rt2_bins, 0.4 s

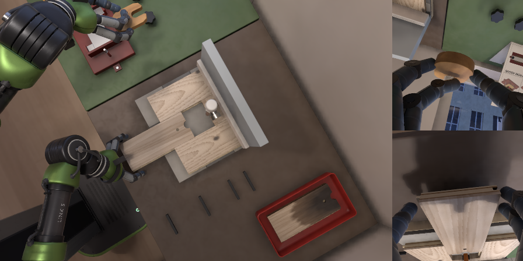R 401 77 863, 35 1 -94, 5 100 3, 107, tips 0 -63 145, 12 62 147, -12 62 147. L 596 342 1105, 64 -4 -77, -11 98 -14, 26, tips 0 24 145, 12 -35 146, -12 -3 139. Base. Camera 586 7 1708, 3 4 -100, 85 -52 1

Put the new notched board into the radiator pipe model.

0 128 128 128 128 128 128 74 128 136 128 128 122 128 128 122 128 128 128 128 128 128 128 233 128 128 128 128 128 128 128 128 128 128 128 128
